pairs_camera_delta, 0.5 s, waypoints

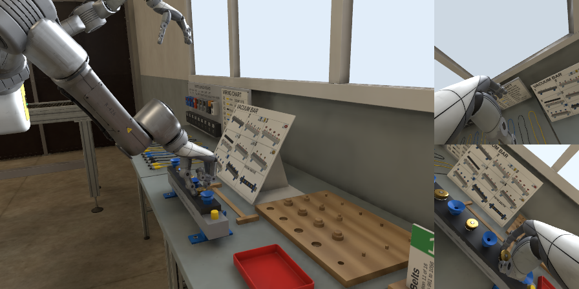R -45 119 867, 6 97 23, 86 -17 48, 7, tips 16 34 134, 26 68 135, 7 47 74, -11 43 66. L -163 -406 1278, 5 97 24, -84 17 -51, 104, tips 9 10 133, 25 -112 135, 6 -113 135, -11 -113 131. Camera 415, -5 -97 -24

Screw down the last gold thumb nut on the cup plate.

R: position x=+0 y=-1 z=+0 rotation rx=+0.2 ry=+2.2 rz=+0.7 grip=-7 thumb thumb_x=+5 thumb_y=+24 thumb_z=-9 index index_x=-6 index_y=-19 index_z=-8 middle middle_x=+0 middle_y=+1 middle_z=-5 ring ring_x=+0 ring_y=+2 ring_z=-5 | L: position x=+0 y=+0 z=+0
